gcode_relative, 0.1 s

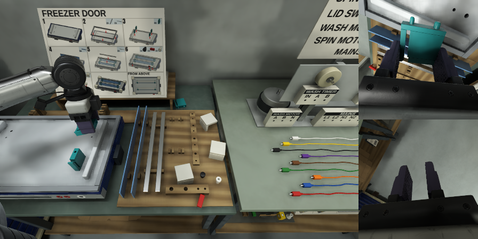R 303 -321 383, 39 0 -92, -1 -100 0, 25. L 280 515 200, -14 -13 -98, 59 79 -18, 55. Base. Head 44 48. Camera 217 54 624, 48 46 -74, 69 -72 0

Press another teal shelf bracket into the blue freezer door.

T2 G91 G1 X-0.1 Y4.6 Z-3.1 A-1.9 B-3.2 C0.0 S45.5
